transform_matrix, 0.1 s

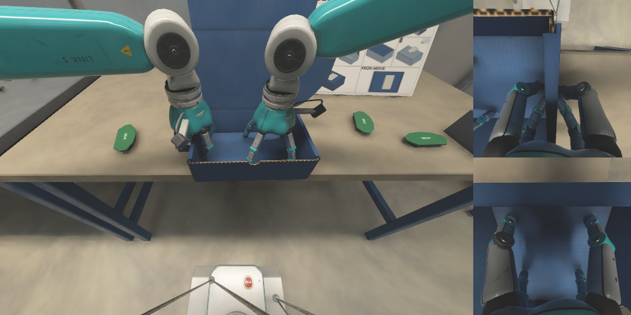R 425 -77 821, 0 0 -100, -73 69 0, 126, tips 0 -71 124, 68 0 125, 0 70 124, -72 0 124. L 420 92 827, 0 0 -100, -73 68 0, 11, tips 0 11 118, 13 0 118, 0 -13 118, -13 0 119. Base. Head 0 50. Camera 153 0 1109, 64 0 -77, 0 -100 0
right matrix: -0.688 -0.726 0.002 0.425 -0.726 0.688 0.003 -0.077 -0.004 0.000 -1.000 0.821; gripper: 0.126; thumb: 0.000 -0.071 0.124; index: 0.068 0.000 0.125; middle: 0.000 0.070 0.124; ring: -0.072 0.000 0.124
left matrix: -0.683 -0.731 0.000 0.420 -0.731 0.683 -0.002 0.092 0.002 -0.002 -1.000 0.827; gripper: 0.011; thumb: 0.000 0.011 0.118; index: 0.013 0.000 0.118; middle: 0.000 -0.013 0.118; ring: -0.013 0.000 0.119
base: 0.000 0.000 0.000
head: 0.000 0.874

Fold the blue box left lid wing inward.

right matrix: -0.694 -0.720 0.002 0.436 -0.720 0.694 0.003 -0.091 -0.003 0.001 -1.000 0.820; thumb: 0.000 -0.072 0.123; index: 0.073 0.000 0.123; middle: 0.000 0.073 0.123
left matrix: -0.684 -0.729 -0.001 0.431 -0.729 0.684 -0.001 0.078 0.001 0.000 -1.000 0.825; gripper: 0.000; thumb: 0.000 -0.002 0.109; index: -0.009 0.000 0.103; middle: 0.000 0.009 0.103; ring: 0.011 0.000 0.101
